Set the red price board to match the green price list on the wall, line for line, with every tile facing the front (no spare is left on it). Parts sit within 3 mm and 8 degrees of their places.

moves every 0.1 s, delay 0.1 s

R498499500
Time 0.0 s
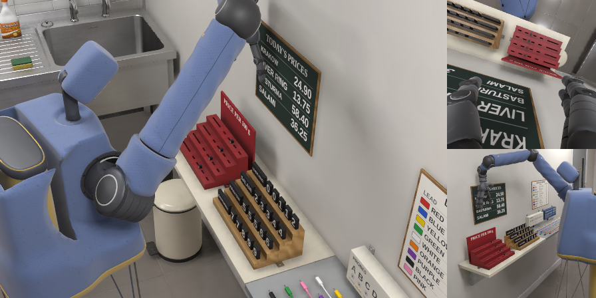C535 R520755737500600499440501580152t500408677i515590678m485590678e508660624

B498503498
B494512495
B488524489
B482535484
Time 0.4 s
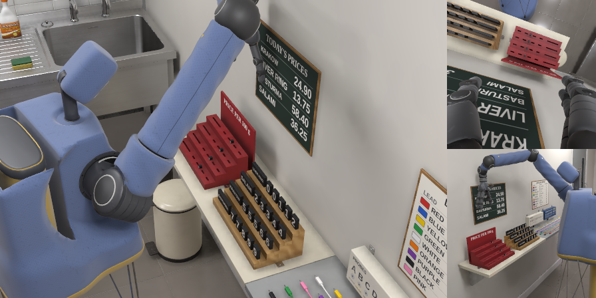C535 R518756737500600499441500581152t500408677i515590678m485590678e503660624

B478545480
B474552477
B472556474
B471558474
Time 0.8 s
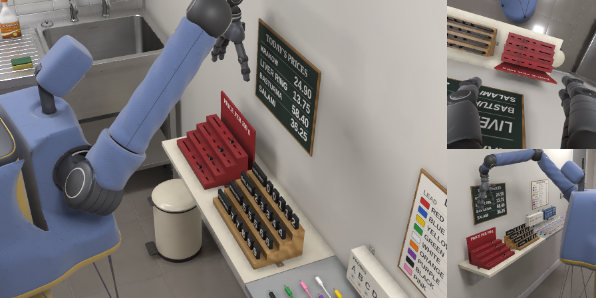C535 R504755739500600499446501584152t500408677i515590678m485590678e484660627

B473556475
B475552477
B478545480
B482535484
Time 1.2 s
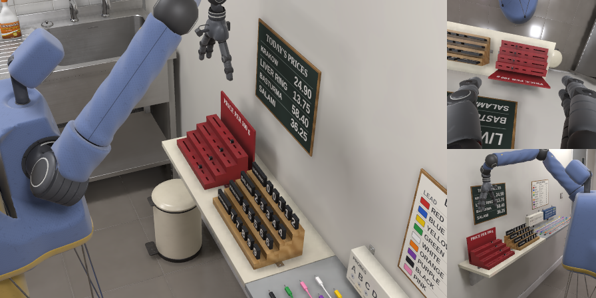C535 R492755742500600499452501588152t500408677i515590678m485590678e464660631

B488523490
B494511495
hold
hold
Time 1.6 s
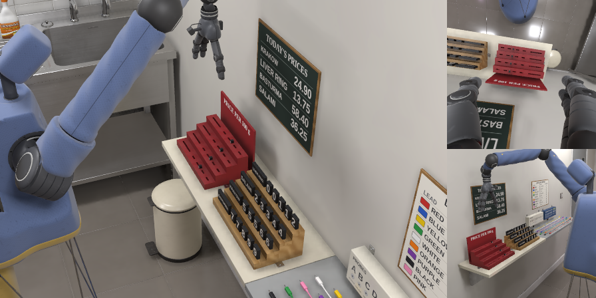C535 R489755743500600499454501589152t500408677i515590678m485590678e458660633

hold
hold
hold
hold
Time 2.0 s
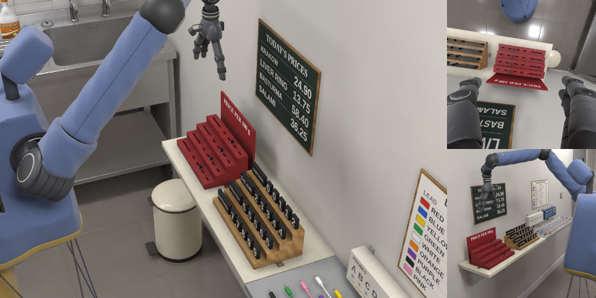C535 R488755742500600499454501589152t500408677i515590678m485590678e458660633

hold
hold
R501503494500497499500t500507500i500493500m500493500
R503508488499493498500t500512500i500488500m500488500
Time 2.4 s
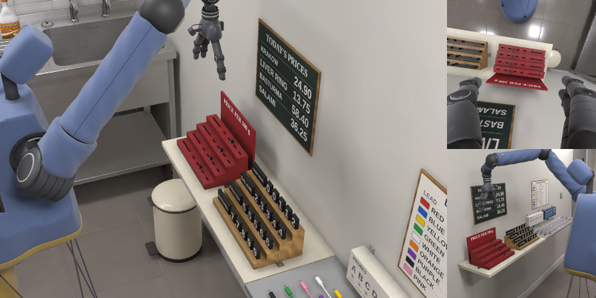C535 R489756742501600499453501588152t500410677i515588678m485588678e459660632

R505511482499491497500t500511500i500489500m500489500
R506513481499490497500t500509499i500490499m500490499
R507514480499490497500t500507499i500489499m500489499
R507514480498489496500t500506500i500489500m500489500
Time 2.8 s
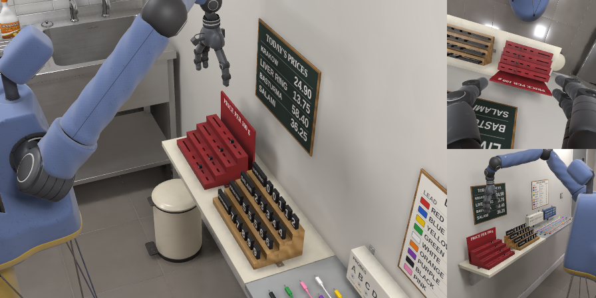C535 R493762733505600498441504581126t500424677i515572678m485572678e461659625

R506513480498487496500t500506500i500488500m500488500e501497487
R506513480498486496500t500507500i500488500m500488500e501496486
R507512480499486496500t500508500i500488500m500488500e502497485
R507513479498486495500t500508500i500488500m500488500
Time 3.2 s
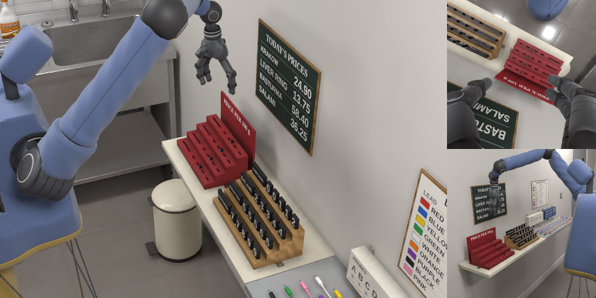C535 R496768725511599497427510567103t500432677i515558678m485558678e461657619

R507514479498485495500t500509500i500488500m500488500
R507513480498485495500t500509500i500488500m500488500
R507513480499485495500t500509500i500488500m500488500
R506513480498484495500t500510500i500488500m500488500e510505481
